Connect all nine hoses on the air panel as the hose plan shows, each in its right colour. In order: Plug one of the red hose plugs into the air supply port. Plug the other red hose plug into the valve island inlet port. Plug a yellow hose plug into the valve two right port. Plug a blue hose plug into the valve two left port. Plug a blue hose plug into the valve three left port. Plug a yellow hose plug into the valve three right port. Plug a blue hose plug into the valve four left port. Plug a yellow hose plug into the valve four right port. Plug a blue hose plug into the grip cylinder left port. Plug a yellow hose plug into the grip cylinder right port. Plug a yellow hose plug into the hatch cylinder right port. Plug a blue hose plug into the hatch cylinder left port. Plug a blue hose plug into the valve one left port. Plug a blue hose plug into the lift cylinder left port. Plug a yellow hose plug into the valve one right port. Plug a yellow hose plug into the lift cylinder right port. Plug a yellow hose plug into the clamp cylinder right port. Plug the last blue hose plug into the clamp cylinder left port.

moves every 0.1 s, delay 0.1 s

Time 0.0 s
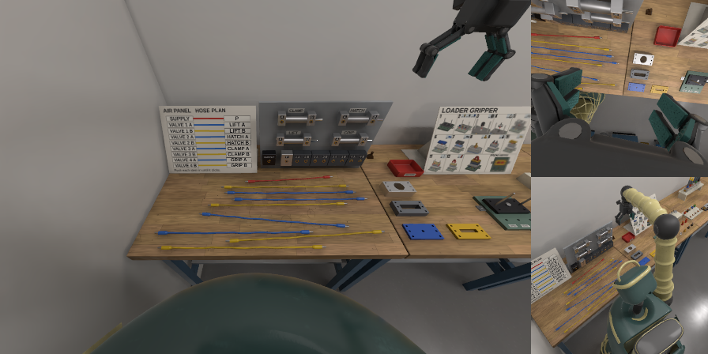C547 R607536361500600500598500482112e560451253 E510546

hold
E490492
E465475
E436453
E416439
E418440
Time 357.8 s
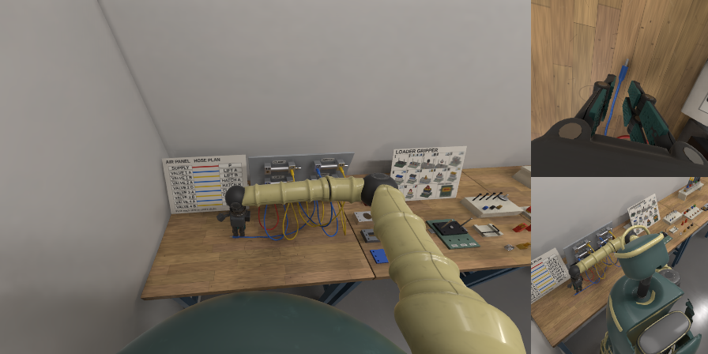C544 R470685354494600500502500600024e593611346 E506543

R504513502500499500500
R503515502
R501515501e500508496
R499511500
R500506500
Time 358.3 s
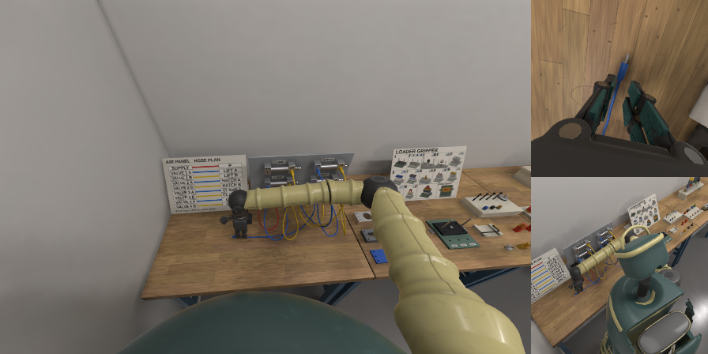C544 R472693355494600500501500600024e593614345 E506543

R500503499
R500501500
hold
hold
hold
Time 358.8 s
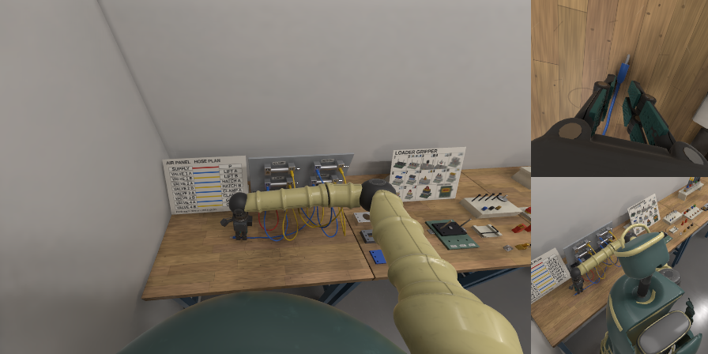C544 R472696355494600500501500600024e593616344 E506543

R500502500
R500504500
R500505499
R500504499
R500504500
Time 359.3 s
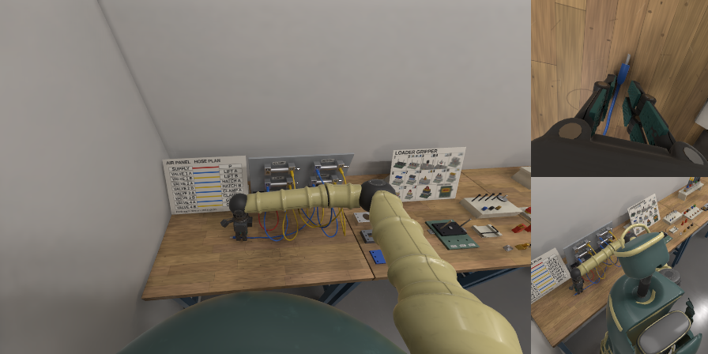C544 R472698355494600500501500600024e593616344 E506543

R499503500
R499503500
R500502500
R500501500
hold
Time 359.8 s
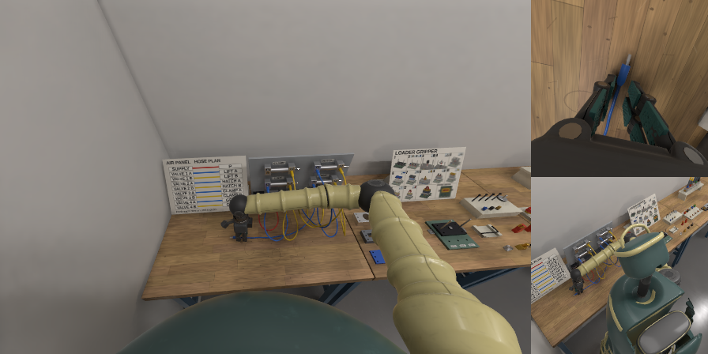C544 R472699355494600500501500600024e592617344 E506543

hold
R499500499500500500492e500504498
R498500498500500500476
R499501499
hold
hold
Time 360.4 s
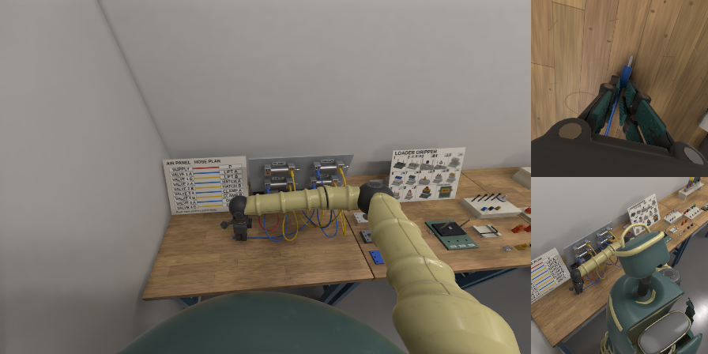C544 R471700355494600500501500600011e592618344 E506543

hold
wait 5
R501496492
R502491484
R504490476500496500500e507498499
R507493470500492501500
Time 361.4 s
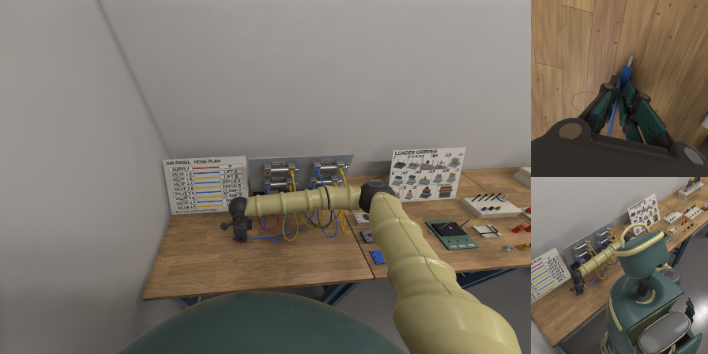C544 R472698351494600500501500600011e593617344 E506543

R512495465500490502500e516499495
R517495463499488501500
R522497462499487501500e523498492
R524497465499487501500
R528496468499491501500e528497488
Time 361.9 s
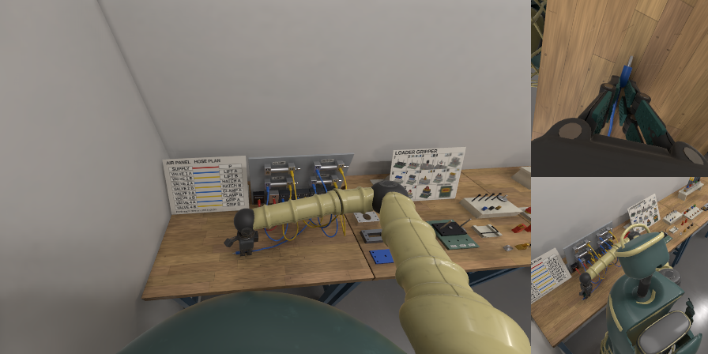C544 R478695335492600500484499599011e602615341 E506543

R531493471
R537492472e536495483
R541490473
R542489475499501500500e542491477
R540487477
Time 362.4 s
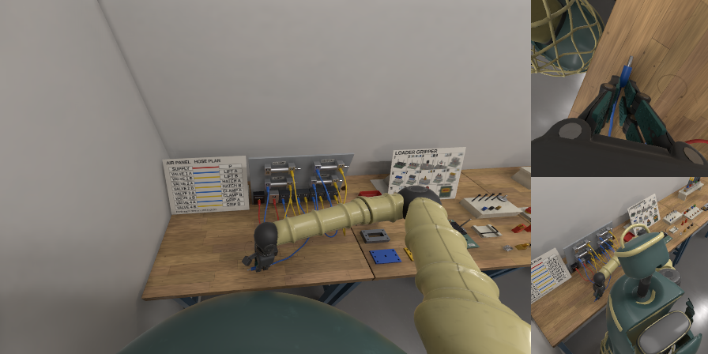C544 R498691316490600498474499597011e621612332 E506543

R534485481499501499500e534488479
R526483487499502499500
R515482493499506499500
R505480499500510499500e507492497
R500474505500514499500
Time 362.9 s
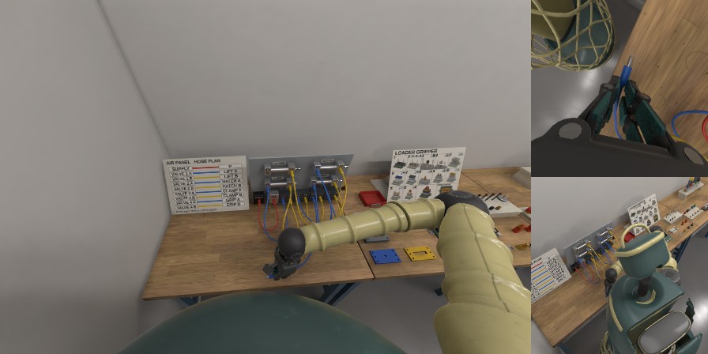C544 R513684308490599498477500597011e637606322 E506543

R499468507500517500500e502487502
R499464510500518500500
R499461512500517500500e501481503
R498459515500517500500
R497461515500518500500e498478504
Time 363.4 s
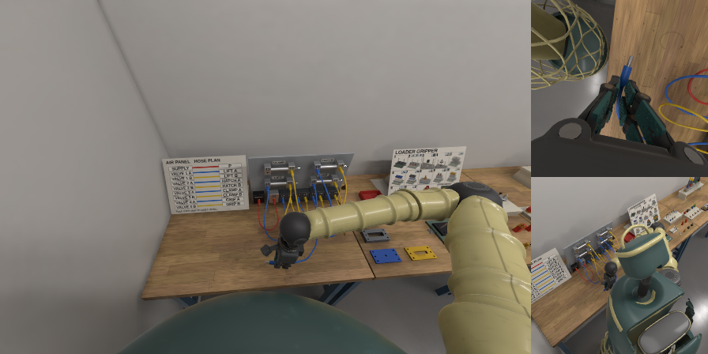C544 R514664312490600501509500600011e639597323 E506543

R497463516499518500500
R498466517499517500500e498481504
R498471518500517500500
R498476518500518500500e497487503
R497480519500518500500
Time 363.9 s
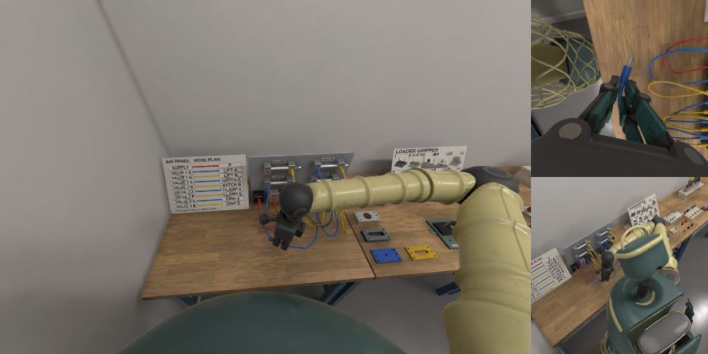C544 R513643320491600504541500591011e638584325 E506543

R497485520500517499500e495491504
R497486524500517499500
R495487526500518500500
R495489527501518500500e493495506
R495488529501517500500
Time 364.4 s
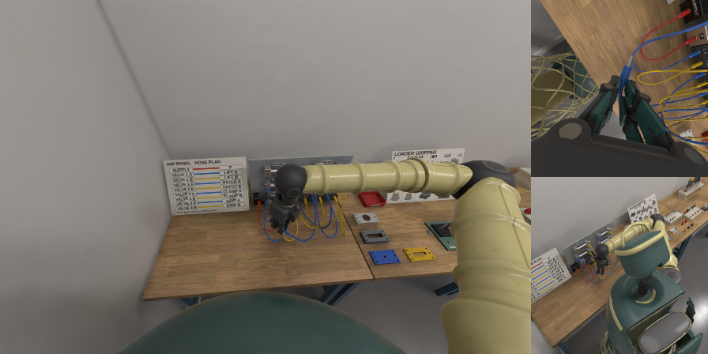C544 R512638333493600506569501572011e636582327 E506543

R494489530500517500500e491495507
R493488532501517500500
R493492533501517500500e489496508
R494494534501518500500
R494497534500518500500e488498508
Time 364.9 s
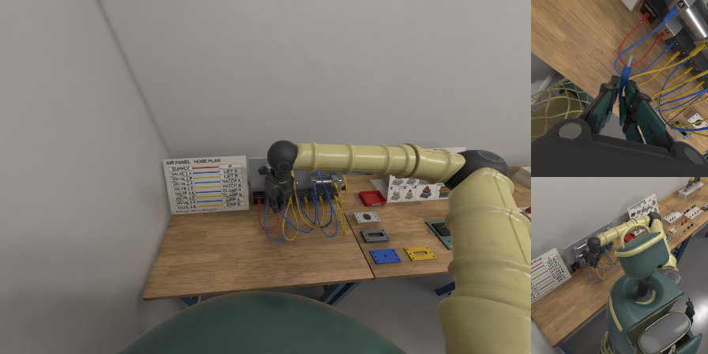C544 R509631350496600508589500546011e631578331 E506543

R494499534501517500500
R493504536501516500500e487503509
R493508537502515500500
R494512535502512500500e487506508
R496509531502509500500
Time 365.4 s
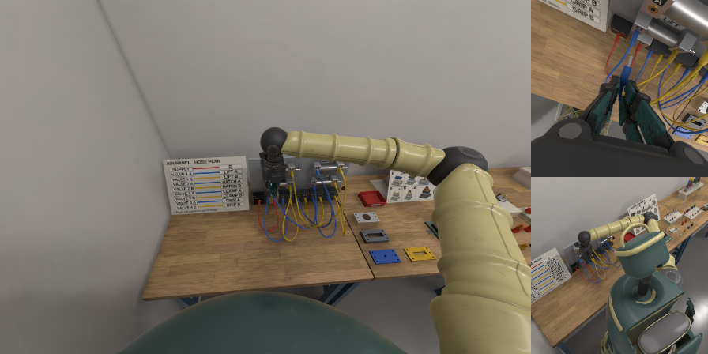C544 R505632369499600510599500516011e623578336 E506543

R498504524501505500500
R498501516e495502503
R499500508
hold
R501499501
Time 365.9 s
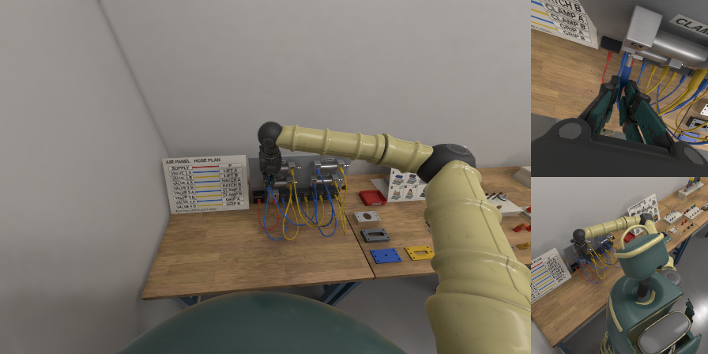C544 R504632381500599511600500507011e619578339 E506543

hold
R499500500
hold
hold
R499500501
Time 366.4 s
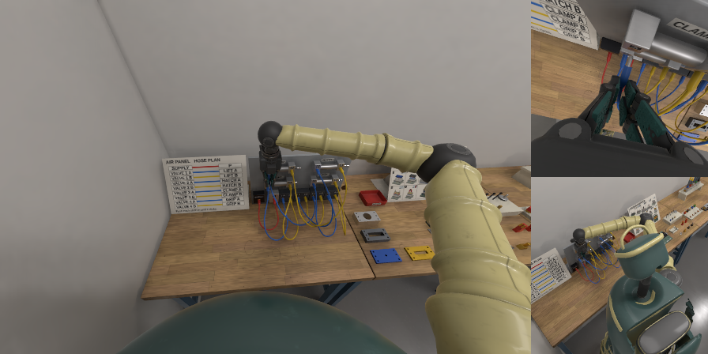C544 R504632381500599511600500507011e619578338 E506543

R499501503
R499501503
R499500503
hold
R499499502
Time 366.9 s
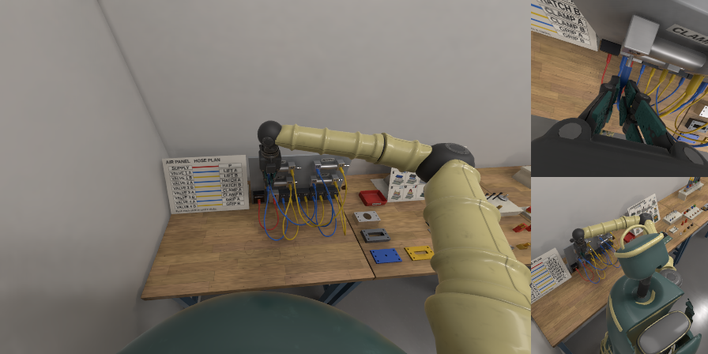C544 R504633383500599511600500507011e618578339 E506543

R499500502
R499500503
hold
R500499502
R500500502
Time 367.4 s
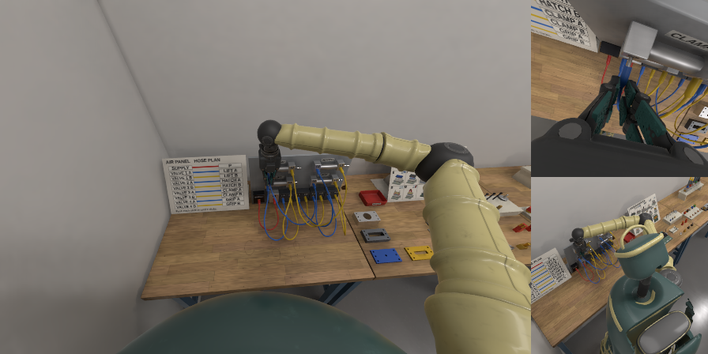C544 R504633384500599511600500507011e618577339 E506543

R500500502
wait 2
R500500501
R500500502500501500500
hold
R500500503
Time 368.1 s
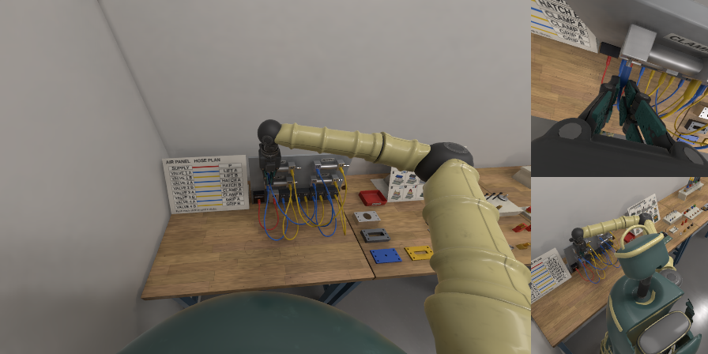C544 R504633385499599511600500507011e618577339 E506543

R500500503
R500500504
hold
R500500503
R500500503
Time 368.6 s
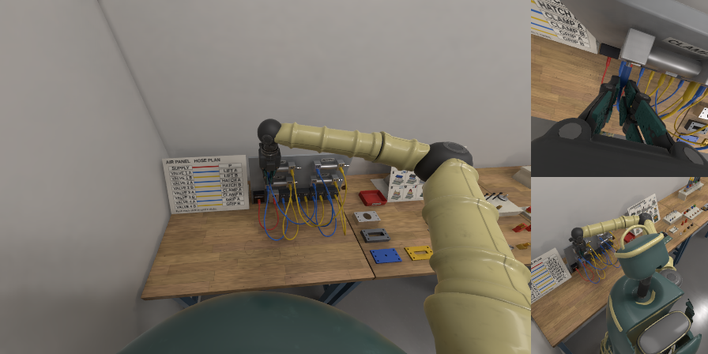C544 R504633386499599511600500507011e618577340 E506543

R500500504
R500500505
R500500505e500504500
R500500505
R500500506
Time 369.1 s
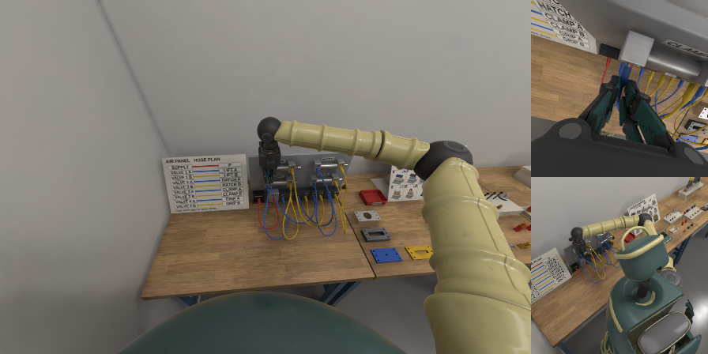C544 R504631387499599510600500507011e617575340 E506543

hold
R500500506
hold
R500500505
hold
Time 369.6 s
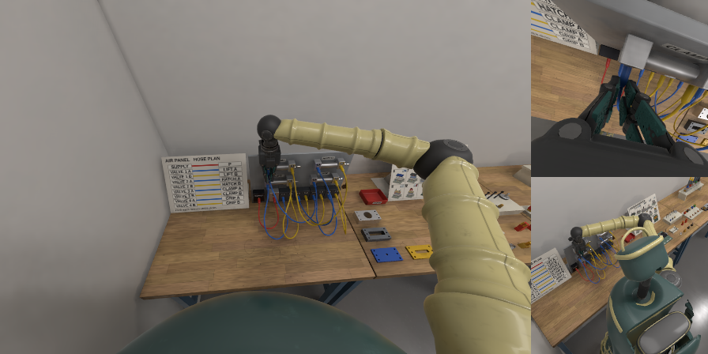C544 R504630387500600510600500507011e617576340 E506543

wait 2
R500500501
R500501499
R500500498
R501500497
hold
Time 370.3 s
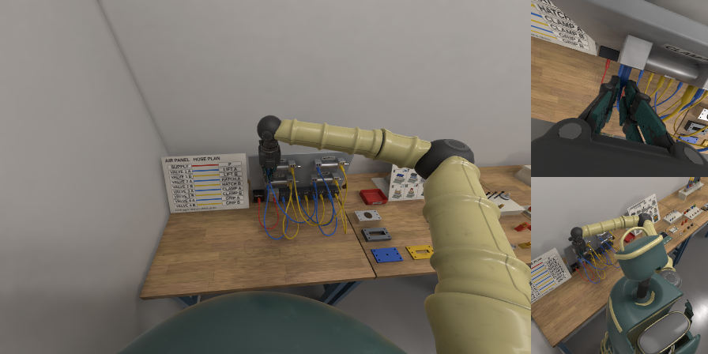C544 R504630387499599511600500507011e617575339 E506543

hold
hold
R500500498500500500514
R500500500500500500512
hold
hold
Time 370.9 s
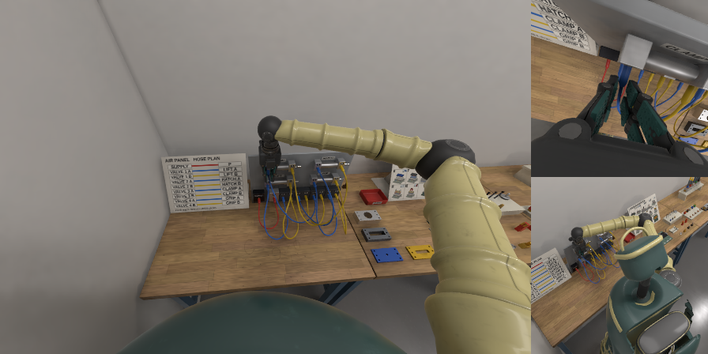C544 R504631387499599512600500507026e617575339 E506543

hold
hold
R500498499
R500496498
R500492497
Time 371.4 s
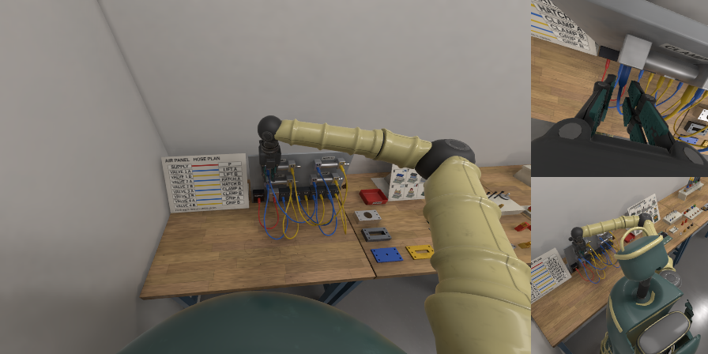C544 R504630387499599511600500507023e617575339 E506543

R499487495e501496499
R500481493
R501477491499500500507
R505478489e506489496
R510482486500500500519
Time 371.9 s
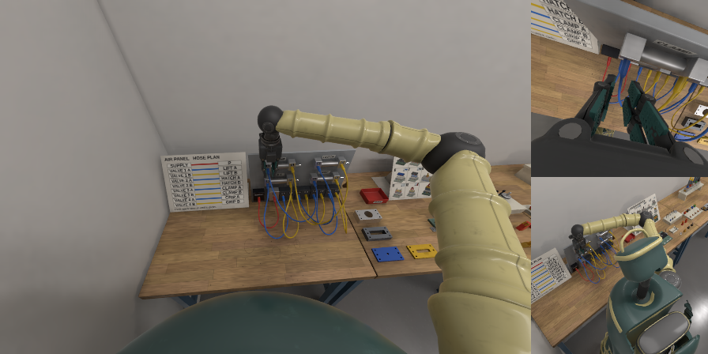C544 R504620384499599511600500507023e618569338 E506543

R516480483
R520477479500500500533e520490487
R524476476
R527478476499500499533e526491481
R530484476498499499500
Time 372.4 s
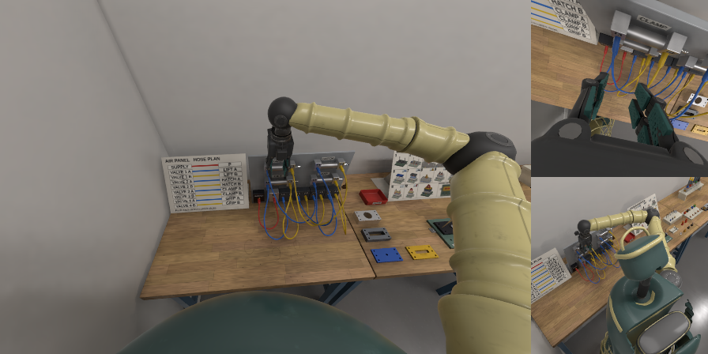C544 R512612375499599512600501507046e628565332 E506543

R532488478497497499506e528498478
R533490479496496499500
R534492478496496499506e528500475
R535492479496496499500
R535493479496496499505e527501473
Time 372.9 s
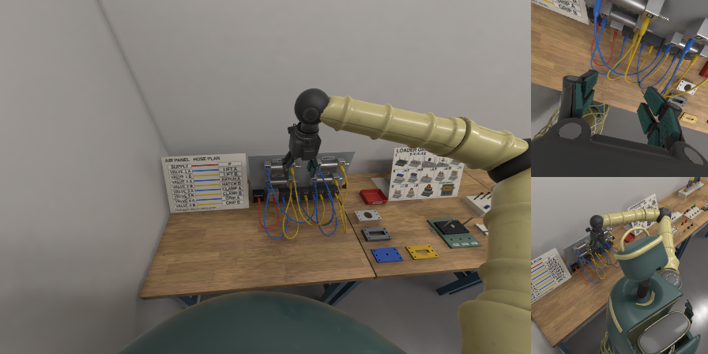C544 R531603361499600508599500512080e644563319 E506543

R537493479496496499500
R538494479495496499506e527503469
R540494480495495499500
R541495481496495499505e526504465
R542496481496496498500e526497461
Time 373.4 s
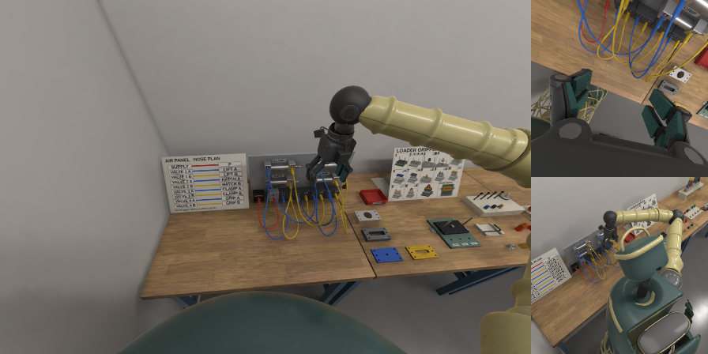C544 R551600350500600501598500520092e659564302 E506543

R544496482496496498505e525491457
R545496483496495499500
R546496483496496499504
R543498485496496499500
R538499488497496499500e514509468
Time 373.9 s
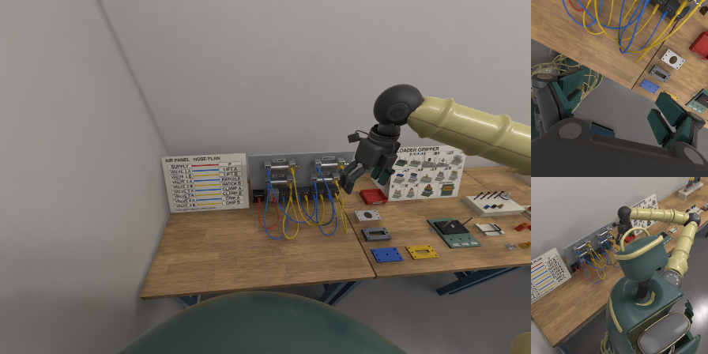C544 R575598340502600495596500528110e673563278 E506543

R528500492497498499500
R519500494498499499500
R509500497499499499500
hold
hold
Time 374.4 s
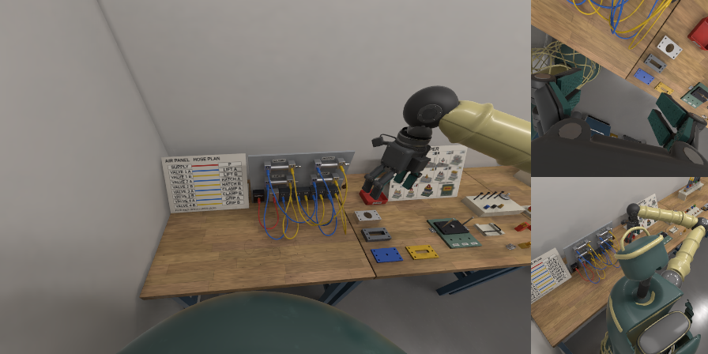C544 R589598336502600491595501532109e678566266 E506543

hold
hold
hold
hold
hold
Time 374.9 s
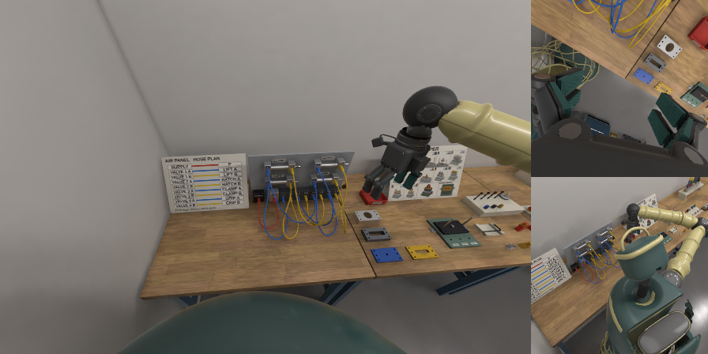C544 R589598336503600491595500532109e678566266 E506543

hold
hold
hold
hold
hold
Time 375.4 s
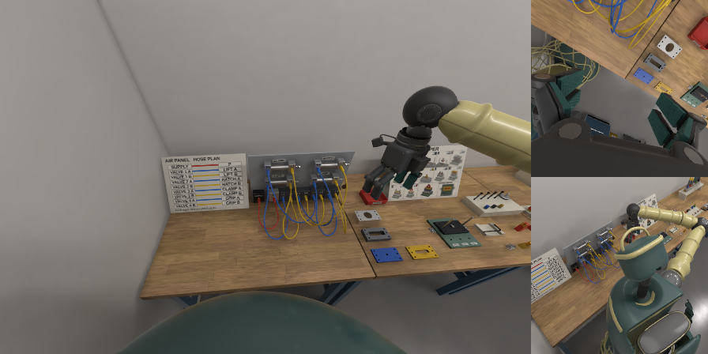C544 R589598336503600491595500532109e678566266 E506543

done
